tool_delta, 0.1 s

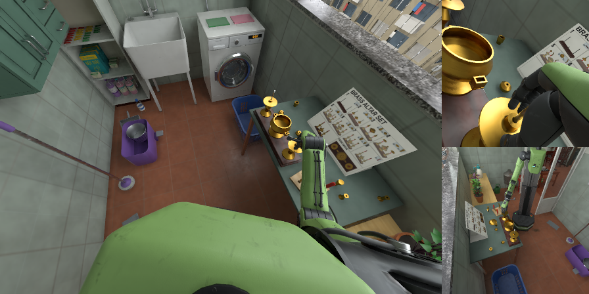R 411 685 387, 3 100 8, 58 -8 81, 36, tips 15 21 124, 24 72 125, 6 73 125, -10 40 66. Base. Camera 886, 0 88 48, 100 0 0

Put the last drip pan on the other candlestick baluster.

R499501494500500500504t500496500i500504501m501503500r500500500 B500500500
